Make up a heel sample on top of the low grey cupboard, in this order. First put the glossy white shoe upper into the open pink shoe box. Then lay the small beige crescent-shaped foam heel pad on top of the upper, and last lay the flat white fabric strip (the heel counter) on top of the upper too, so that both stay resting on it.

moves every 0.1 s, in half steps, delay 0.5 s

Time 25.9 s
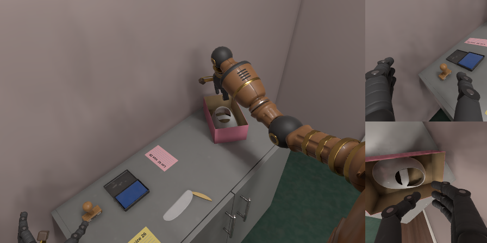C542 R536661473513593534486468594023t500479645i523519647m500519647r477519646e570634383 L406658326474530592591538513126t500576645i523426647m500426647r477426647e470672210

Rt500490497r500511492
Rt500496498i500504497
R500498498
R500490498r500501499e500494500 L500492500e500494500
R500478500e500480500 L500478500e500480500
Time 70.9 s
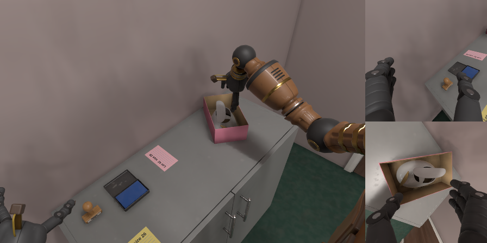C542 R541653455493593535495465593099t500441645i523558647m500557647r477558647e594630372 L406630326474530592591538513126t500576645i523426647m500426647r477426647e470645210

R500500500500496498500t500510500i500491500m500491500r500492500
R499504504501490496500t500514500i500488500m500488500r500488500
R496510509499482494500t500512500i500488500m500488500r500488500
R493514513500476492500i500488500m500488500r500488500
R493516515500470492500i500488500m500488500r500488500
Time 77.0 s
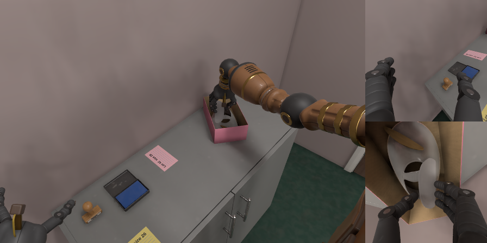C542 R534678472495597523400493506032t500475644i523525646m500525646r477526647e574613381 L406630326474530592591538513126t500576645i523426647m500426647r477426647e470645210

R500500500
L500498498
R500498498
L500498498
R498500502 L500500500
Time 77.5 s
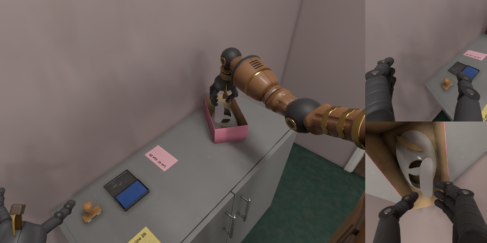C542 R534666469494597523400493506033t500474645i523525647m500525647r477525647e577616380 L406630326474530592591538513126t500576645i523426647m500426647r477426647e470645210

hold
hold
hold
R499512504500502502500t500493500i500506500m500506500r500506500
R498528508501504504500t500492500i500507500m500507500r500508500
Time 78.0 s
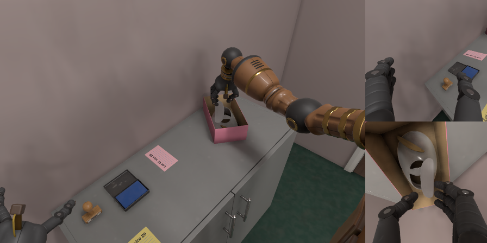C542 R534666469494597523400493506034t500474645i523525647m500525647r477525647e577616380 L406630326474530592591538513126t500576645i523426647m500426647r477426647e470645210

R496534509501506506500
R496536509501506506500
R496534509501506506500
R496532507501504506500
R497528505501502504500
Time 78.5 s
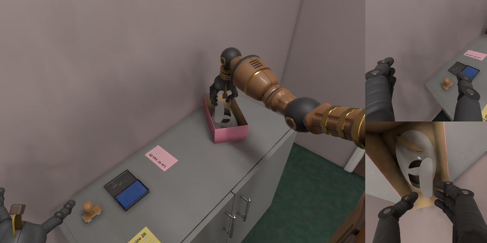C542 R534667470494597523401492506035t500473645i523526647m500526647r477525647e576615380 L406630326474530592591538513126t500576645i523426647m500426647r477426647e470645210

R500526502
R500526500
R500526500i500501499
R500524500
R500522500
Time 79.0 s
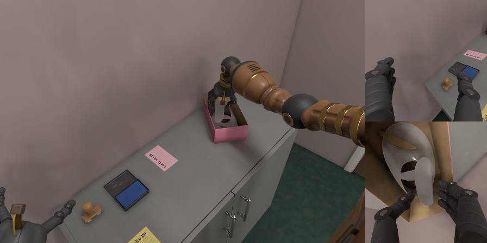C542 R532677472490597523402487512048t500466645i523532647m500532647r477532647e574613381 L406630326474530592591538513126t500576645i523426647m500426647r477426647e470645210

R500512500
hold
hold
Rt500504500i500497500m500495499r500496500
Rt500505500i500496500m500494499r500495500
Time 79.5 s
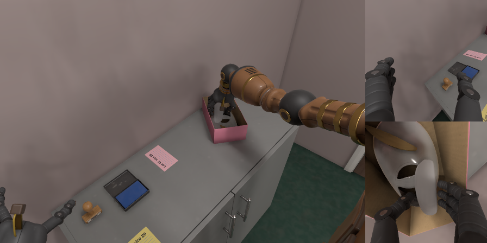C542 R532685473489597524402486512048t500466645i523532646m500532647r477532647e572610382 L406630326474530592591538513126t500576645i523426647m500426647r477426647e470645210

Rt500505500i500496500r500495500
Rt500505500i500496500m500495500r500495500
Rt500505500i500496500r500495500
Ri500496500
Rt500501500i500500501m500499500r500499500
Rt500503499i500499500m500498500r500498500
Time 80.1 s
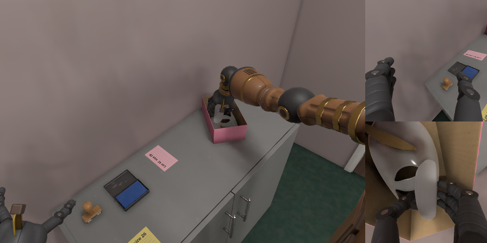C542 R532686473489597524402486512041t500469645i523530646m500528646r477529647e571609382 L406630326474530592591538513126t500576645i523426647m500426647r477426647e470645210

Rt500503499i500499500
hold
Rt500502500m500498500
Rt500502500i500499500r500499500
hold
Rt500502500i500498500
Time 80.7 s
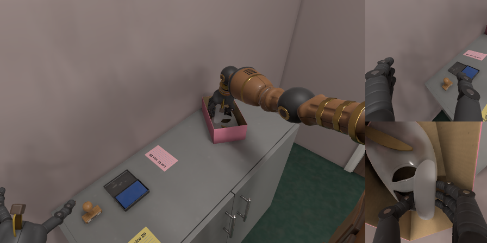C542 R532686473489597524402486512032t500475645i523526647m500524646r477524647e571609382 L406630326474530592591538513126t500576645i523426647m500426647r477426647e470645210

hold
Rt500501500
R502494500
R502484500t500499500i500499500
R500472498
R501464494
R502454492
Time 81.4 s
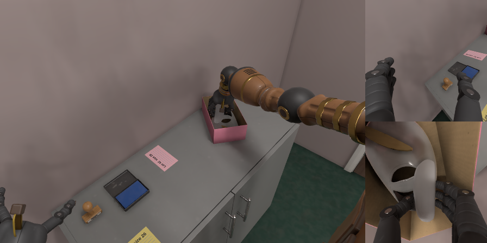C542 R532686473489597524402486512029t500477644i523525647m500524647r477523647e571609382 L406630326474530592591538513126t500576645i523426647m500426647r477426647e470645210

R501444488
R501444488
R500452490
R499470494
R500486498
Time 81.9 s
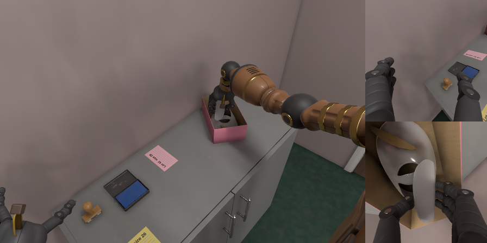C542 R532680472489596524402486512030t500476644i523524647m500523647r477522647e574613381 L406630326474530592591538513126t500576645i523426647m500426647r477426647e470645210

hold
R502498500
R502500500
R502500502 L500500502
hold
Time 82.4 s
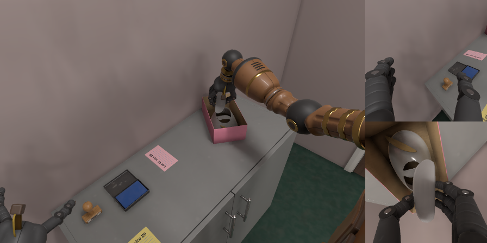C542 R532668470489597524402486512030t500476644i523524647m500523647r477522647e578617380 L406630326474530592591538513126t500576645i523426647m500426647r477426647e470645210

hold
R494498478
R489498457
R481500437
R476500423
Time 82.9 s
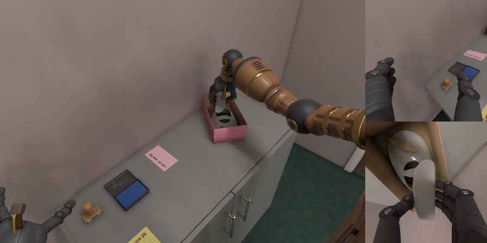C542 R532668470489597524402486512030t500476644i523524647m500523647r477522647e578617380 L406630326474530592591538513126t500576645i523426647m500426647r477426647e470645210

R475500415500500500500
R475500415
R474500414500500500500
R474500412
R476500413500498500500
